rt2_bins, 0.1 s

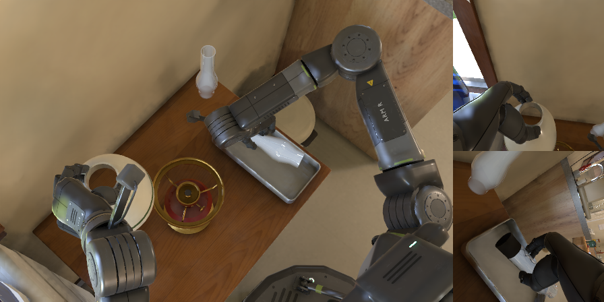R 408 -354 790, -35 7 -93, -7 -100 -5, 29, tips 15 25 124, 24 69 126, 6 70 125, -10 43 56, -22 42 50. L 591 -13 1168, 7 -59 -80, -99 -11 0, 48, tips 15 -14 124, 23 -77 125, 6 -77 125, -10 -43 56, -22 -42 51. Camera 351 158 1933, 9 -36 -93, -92 -39 6

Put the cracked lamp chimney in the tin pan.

0 128 128 128 128 128 128 215 128 128 128 128 128 128 128 128 128 128 128 128 128 128 128 128 128 128 128 128 128 167 128 128 128 128 128 128 128 128 128 128 128 128 128 128 128
